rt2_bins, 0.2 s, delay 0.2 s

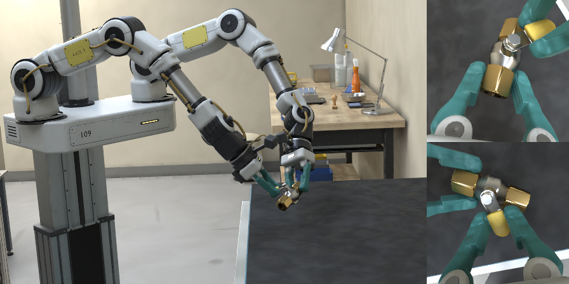R 567 139 88, 42 49 -77, 64 -75 -13, 13. L 589 196 81, 42 -52 -74, -90 -13 -41, 26. Camera 1706 -1007 541, -75 63 -20, 66 75 -6

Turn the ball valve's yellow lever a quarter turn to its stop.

0 125 131 128 136 140 104 254 128 128 128 128 128 128 254
